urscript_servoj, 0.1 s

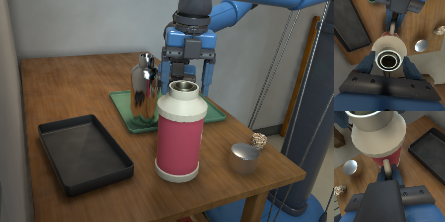R joints -5 9 70 42 -54 -68, 568 -49 120, 41 58 -71, 82 -57 0, 18. L joints -21 35 59 0 -94 77, 606 19 218, 1 0 -100, -83 55 -1, 76. Torso joints 845. Base. Camera 1001 454 461, -56 -69 -46, -80 60 7
servoj([-0.0954, 0.1595, 1.2143, 0.7286, -0.9389, -1.1800]) # right
rq_move(206) # right
servoj([-0.3605, 0.6169, 1.0284, -0.0046, -1.6364, 1.3450]) # left
rq_move(48) # left
set_torso([0.845])
set_base([0.000, 0.000, 0.0000])

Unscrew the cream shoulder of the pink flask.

servoj([-0.0923, 0.1573, 1.2174, 0.7380, -0.9416, -1.1853]) # right
rq_move(254) # right
servoj([-0.3595, 0.6139, 1.0323, -0.0005, -1.6364, 0.8906]) # left
